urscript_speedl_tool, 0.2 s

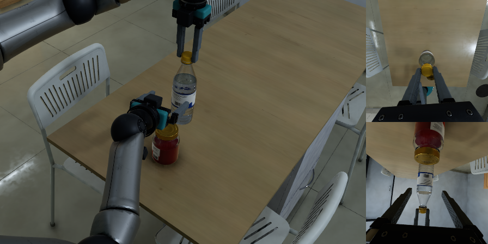R 16 651 771, 34 36 87, -93 0 36, 80. L 57 569 856, 1 100 0, 86 -1 -50, 30. Camera 837, 5 68 73, 100 -8 0

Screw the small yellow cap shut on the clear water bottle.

speedl(in_tool([0.000, 0.000, 0.000, 0.00, 0.00, 0.00]), a=5) # right
rq_move(0) # right
speedl(in_tool([-0.079, 0.000, -0.034, -0.01, -0.03, -0.49]), a=5) # left
rq_move(255) # left
